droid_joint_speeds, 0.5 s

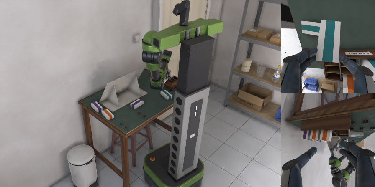R joints 60 10 90 -102 95 -20, 432 -434 966, 27 84 -47, -96 19 -22, 57, tips 0 -38 146, 12 37 147, -12 37 147. L joints -52 22 94 -19 -98 -136, 399 -181 945, -25 0 -97, 97 -5 -25, 49, tips 0 32 144, 12 -34 146, -12 -34 147. Torso joints 657. Base. Camera -1218 1221 2168, 68 -48 -55, -57 -82 0

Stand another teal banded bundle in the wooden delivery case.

[0.00, 0.00, -0.01, 0.00, 0.00, 0.00, 0.55, 0.000, 0.000, 0.000, 0.000, 0.000, 0.000, 0.000, 0.000, 0.000, -0.14, -0.39, 0.45, 0.01, 0.95, 0.85, 0.73, 0.000, 0.000, 0.000, 0.000, 0.000, 0.000, 0.000, 0.000, 0.000, 0.000, 0.000, 0.000, 0.000]
